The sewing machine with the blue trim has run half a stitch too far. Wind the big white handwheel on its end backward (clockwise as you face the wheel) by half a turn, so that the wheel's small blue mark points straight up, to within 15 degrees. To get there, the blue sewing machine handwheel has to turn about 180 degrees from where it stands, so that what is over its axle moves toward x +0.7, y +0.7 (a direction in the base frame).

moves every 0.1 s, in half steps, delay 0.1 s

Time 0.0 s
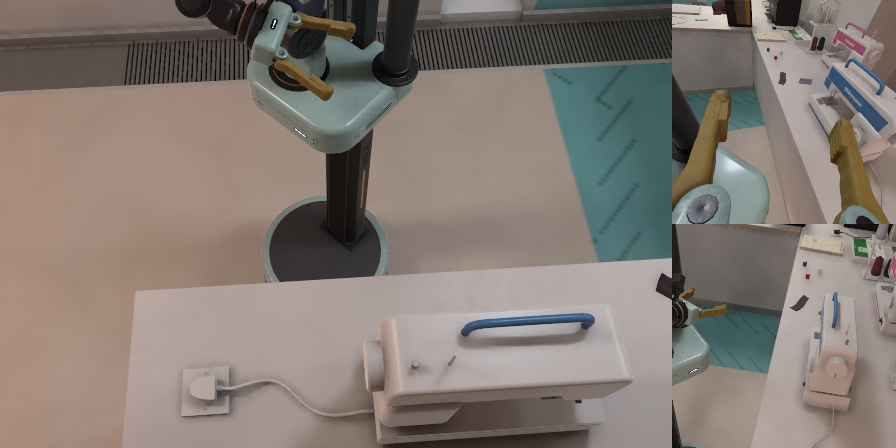C563 R502679412592529476471513405100e486645455

hold
R500504500
R500516500e500516500
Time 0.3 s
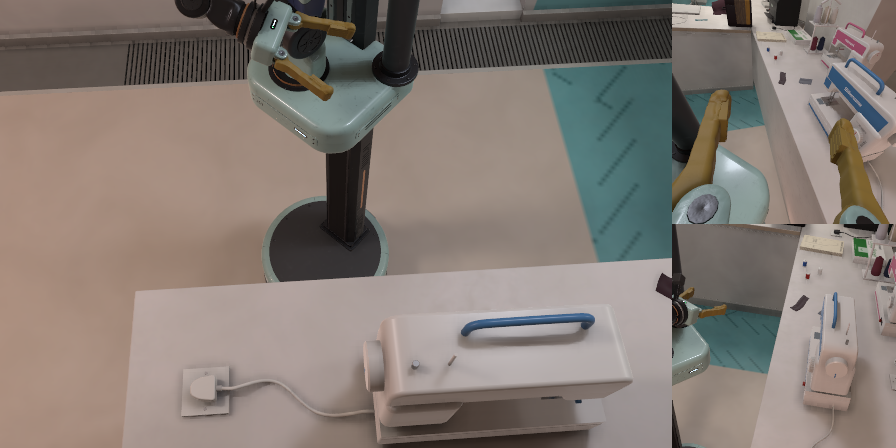C563 R502679412592529476471512405100e486645455

R500532500e500534500
R500544500e500544500
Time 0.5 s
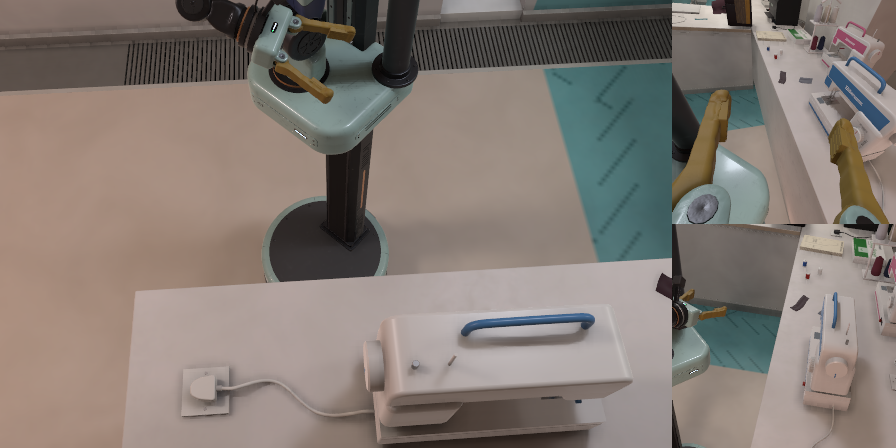C563 R502682412592529476471513405100e486646455

R500554500e498544498
R500552500e498542498
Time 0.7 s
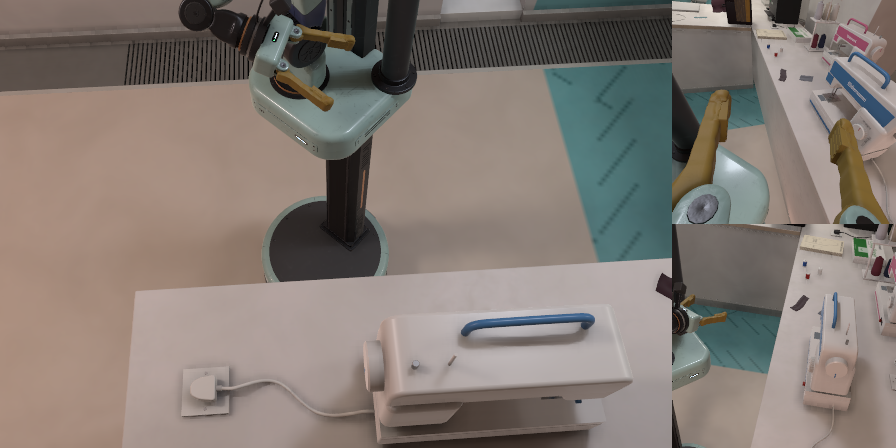C563 R503689412593529476471513405100e486653455

R498544500e500542500
R498540500e500542500
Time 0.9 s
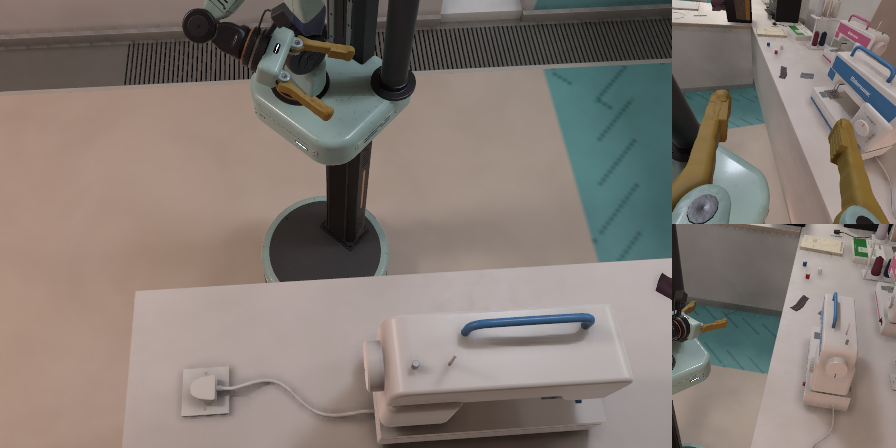C563 R502694412593529476471513405100e486658454

R500540500e502542502
R500540500e502542502
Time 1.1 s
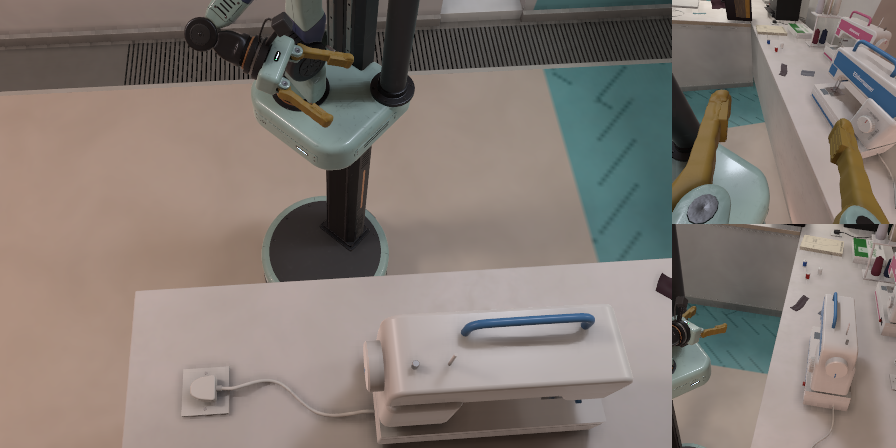C563 R502697412592529476471513405100e486660454

R500538500e502542502
R500528500e505542503
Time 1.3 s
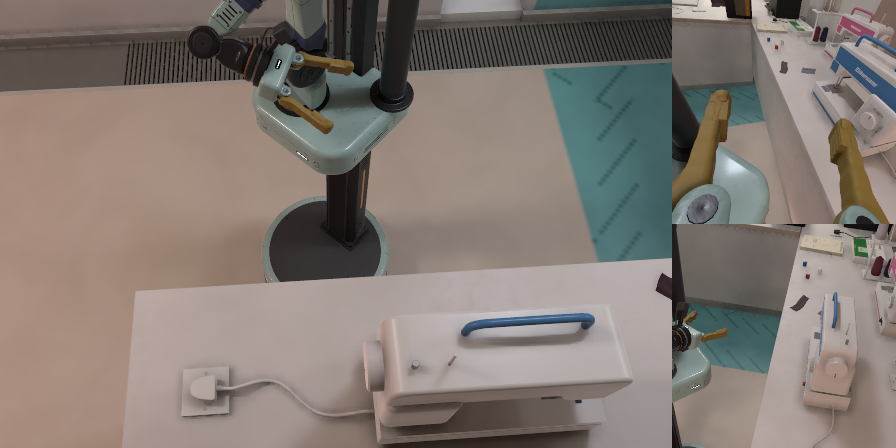C563 R502701412592529476471513405100e486665454

R500514500
hold
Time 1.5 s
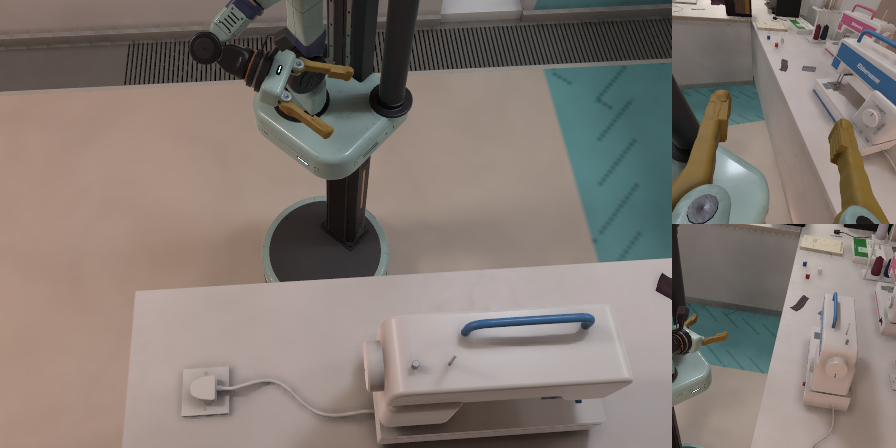C563 R502704412592529476471513405100e487670455

hold
hold
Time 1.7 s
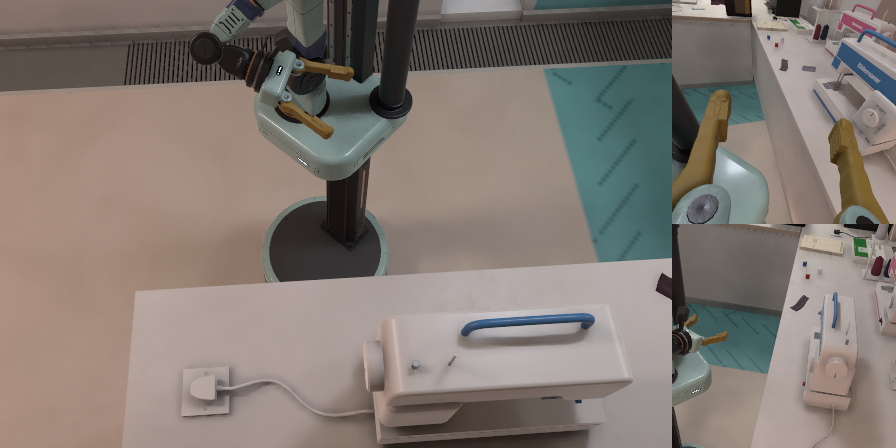C563 R502704412592529476471512405100e486670455

hold
R500504490504504497500
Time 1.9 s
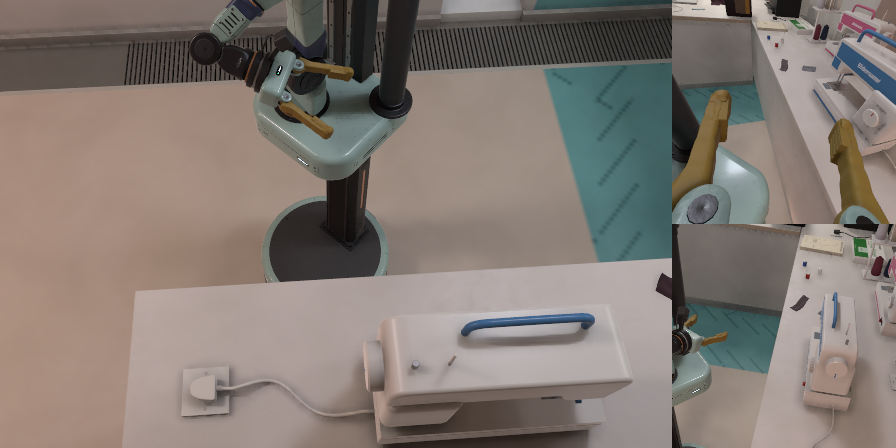C563 R502704412592529476471513405100e486670455

R500510474507508493500
R500518449510516484500
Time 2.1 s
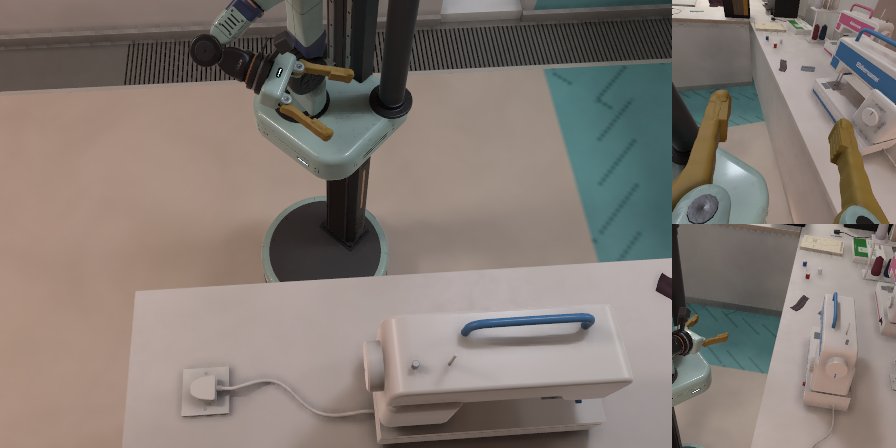C563 R503705410592528474469515406100e486670455

R500526427514524477500
R499532409520530472500
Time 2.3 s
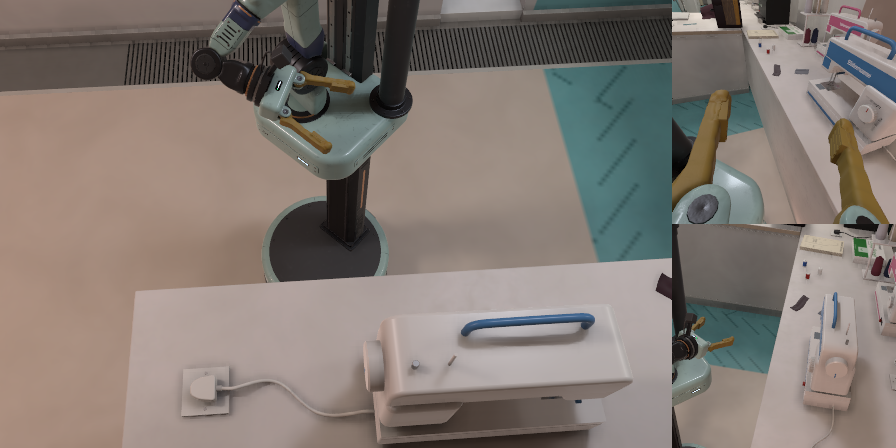C563 R503708402592521468463523410100e481670450

R499536397521532468500
R498538393522532464500
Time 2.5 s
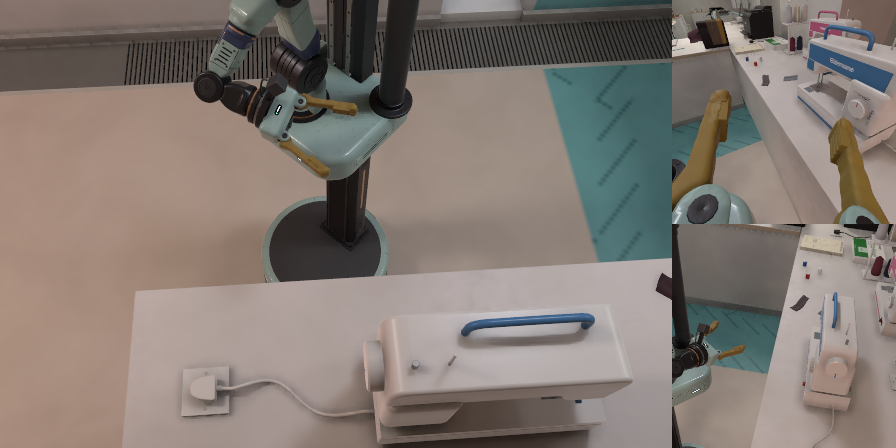C563 R503711391591513460458535416100e475671444

R498540391522532462500
R496540391522532460500
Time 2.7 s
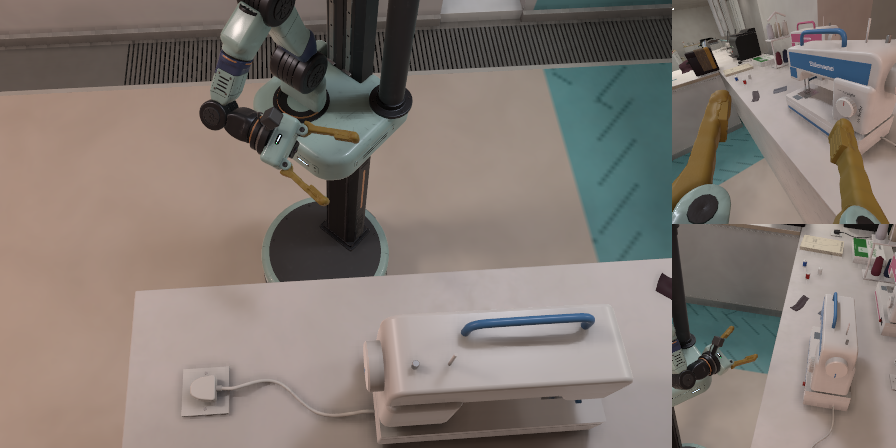C563 R503715379587504451456548424100e470674434

R496540393521530458500
R496542393519528458500
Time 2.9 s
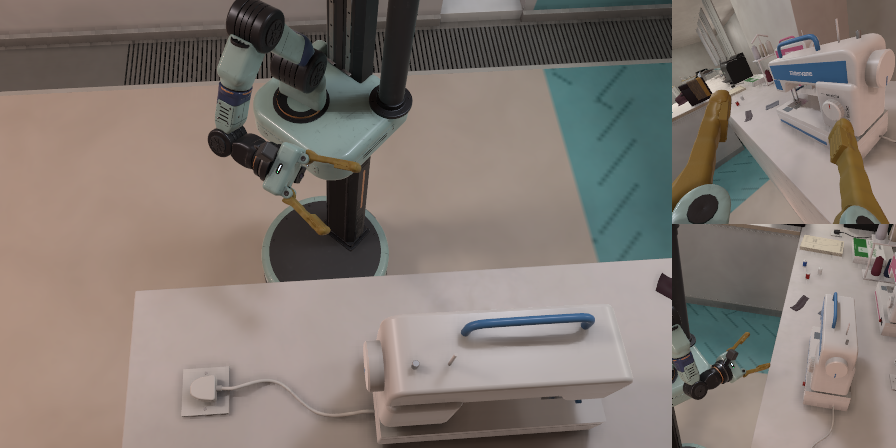C563 R503719370583497445457558431100e468676429

R496542393519526456500
R496540393519524454500
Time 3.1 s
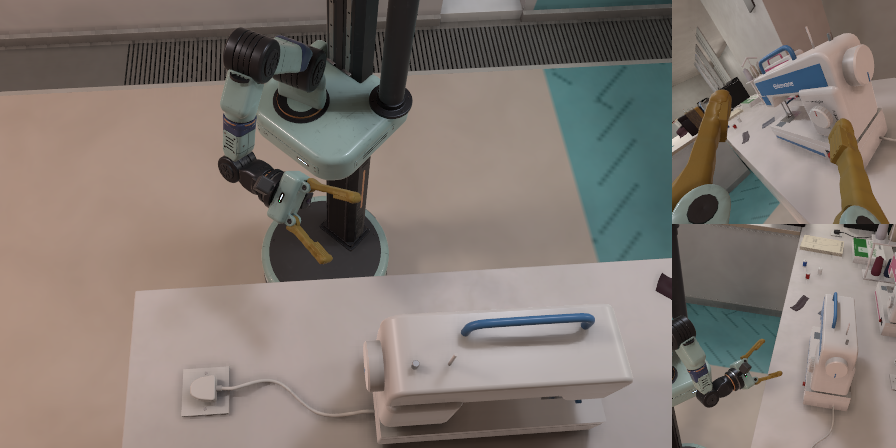C563 R503724356575486436463572441100e467687414

R496540393516522453500
R496540393514520451500
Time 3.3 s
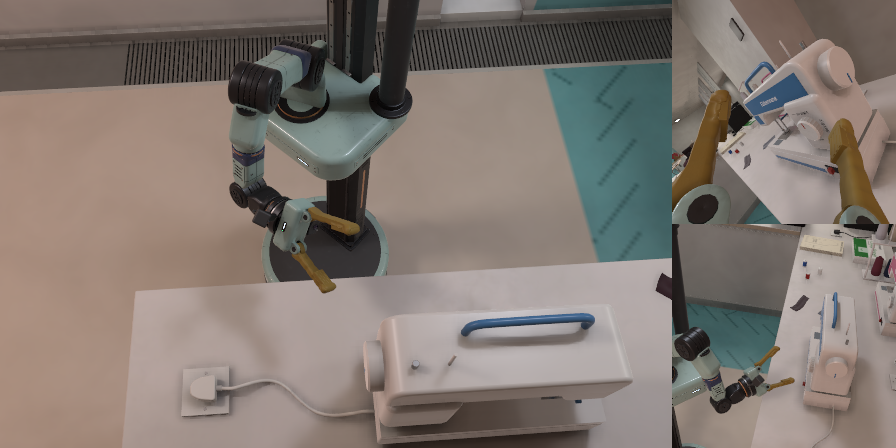C563 R503728344568477430473581448100e469696406

R495540395512518451500
R496536405509516456500
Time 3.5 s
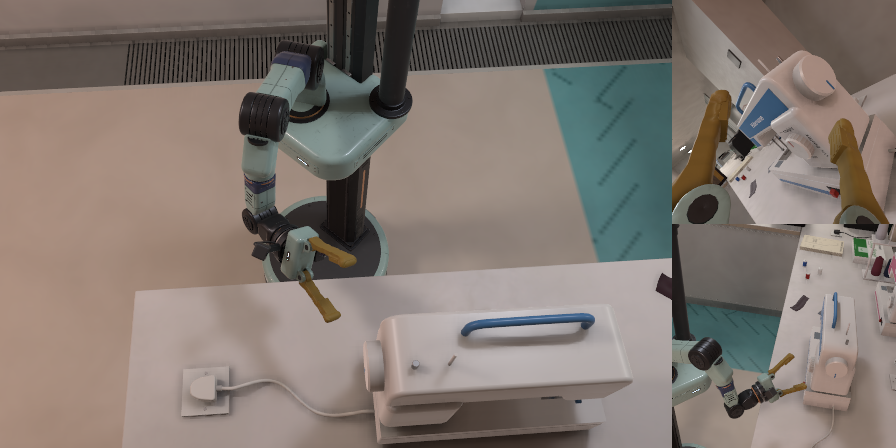C563 R503733333559469425486587452100e472706400

R497530421507514460500
R497522444505510471500
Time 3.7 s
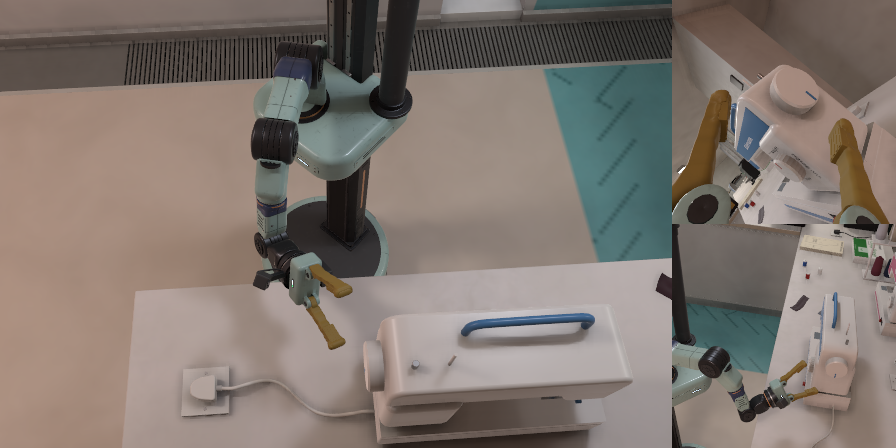C563 R503736324551462422497589455100e476716397

R496512466503506483500
R497504484503504491500
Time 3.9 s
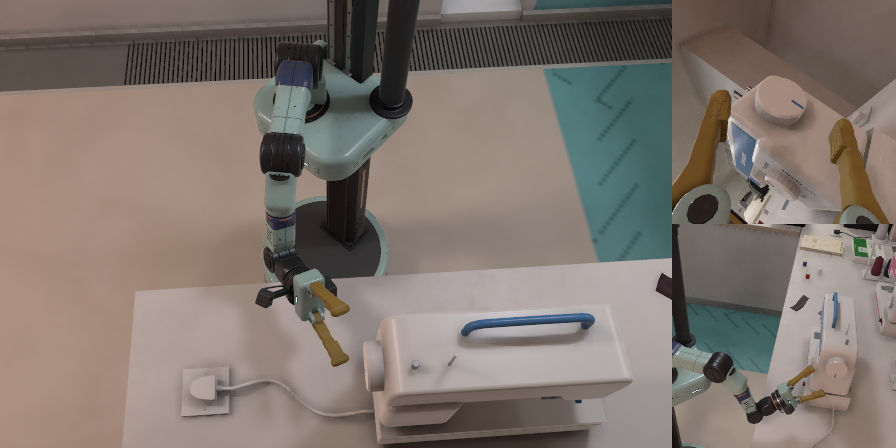C563 R503737320547460422502589455100e477719397

hold
R498500500
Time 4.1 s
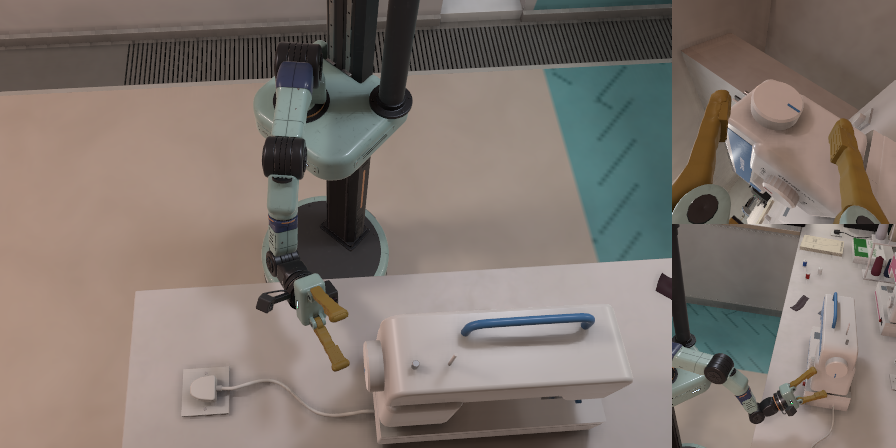C563 R502738319545459421504590456100e478721397

hold
hold
hold
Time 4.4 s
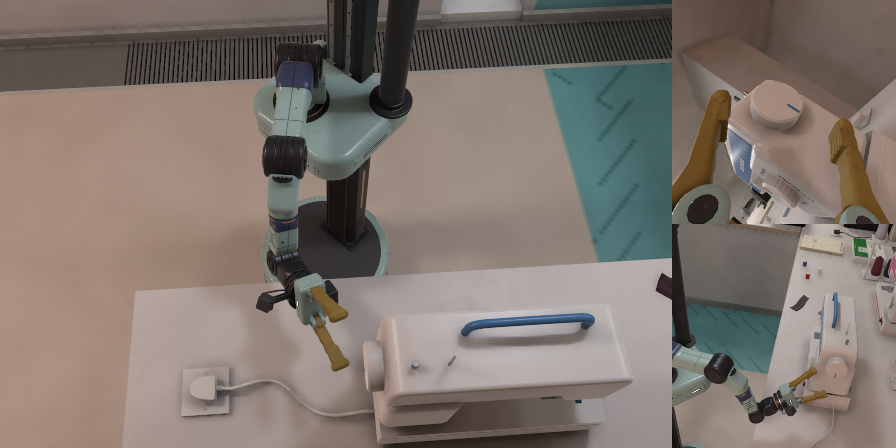C563 R502738319545460420503590456100e478721397

R505496495
R514490489
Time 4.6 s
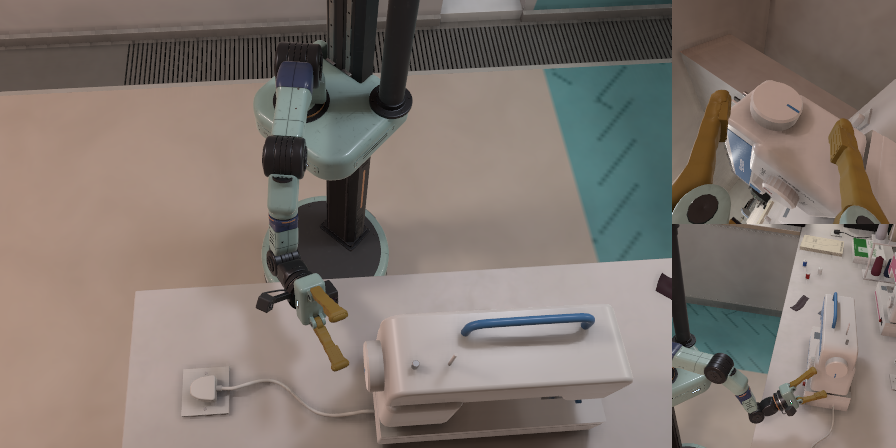C563 R502738319545460420503590456100e478721397

R525484480
R532480470500498500500
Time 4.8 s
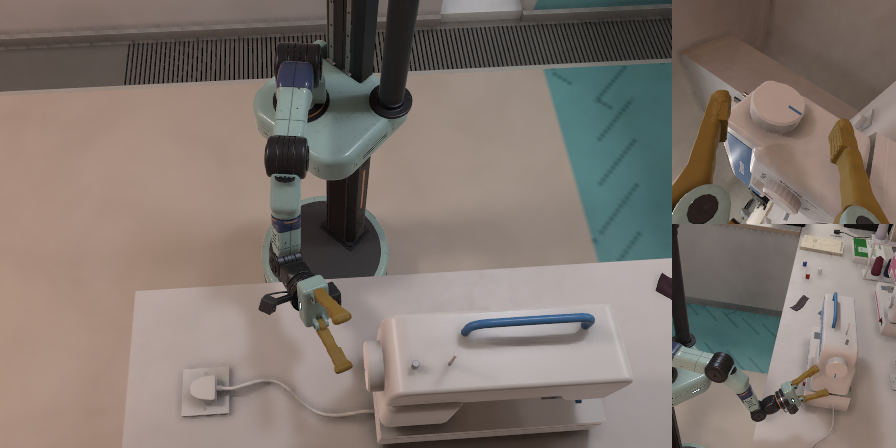C563 R505736317545459421503590456100e480721397

R531478466
R529478465498500502500
